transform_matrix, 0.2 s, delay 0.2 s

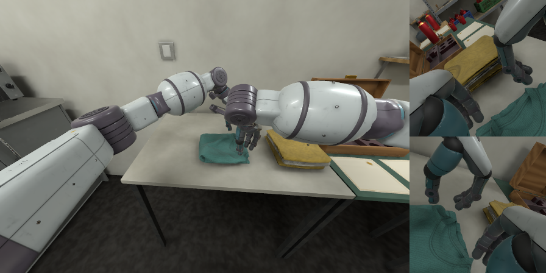R 708 -137 82, 0 0 -100, 73 -68 0, 36, tips 22 30 153, 30 86 155, 6 86 155. L 859 -122 84, 0 -1 -100, 12 99 -1, 36, tips 21 -30 153, 30 -86 154, 6 -86 154. Base. Head 3 35. Camera 267 5 443, 82 4 -57, 5 -100 0
right matrix: 0.679 0.734 -0.001 0.708 0.734 -0.679 -0.001 -0.137 -0.001 0.000 -1.000 0.082; gripper: 0.036; thumb: 0.022 0.030 0.153; index: 0.030 0.086 0.155; middle: 0.006 0.086 0.155
left matrix: -0.993 0.117 -0.001 0.859 0.117 0.993 -0.010 -0.122 0.000 -0.010 -1.000 0.084; gripper: 0.036; thumb: 0.021 -0.030 0.153; index: 0.030 -0.086 0.154; middle: 0.006 -0.086 0.154
base: 0.000 0.000 0.000
head: 0.052 0.613

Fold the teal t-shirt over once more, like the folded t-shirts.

right matrix: 0.792 0.610 -0.008 0.712 0.610 -0.792 -0.001 -0.130 -0.007 -0.004 -1.000 0.070; middle: 0.006 0.087 0.155
left matrix: -0.988 0.155 -0.002 0.858 0.155 0.988 -0.007 -0.119 0.001 -0.008 -1.000 0.071
